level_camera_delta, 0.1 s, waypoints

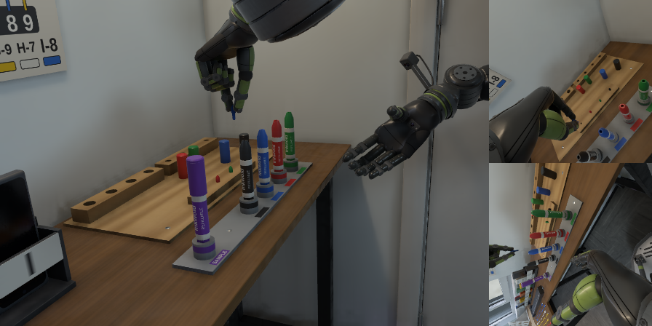R 200 205 743, -67 -8 -74, -49 79 37, 96, tips 15 -12 123, 21 106 124, 4 106 125, -13 107 122, -28 104 102. L -27 133 740, 0 100 1, 76 0 -66, 0, tips 15 -39 125, 16 -56 126, 7 -44 67, -10 -42 60, -22 -41 54. Camera 1045, -2 30 95, 100 6 0

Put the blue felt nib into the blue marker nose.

R500500501501500500500t500500500 L537505503500486500500t501494498i501507498m500499498r500499498l500499498
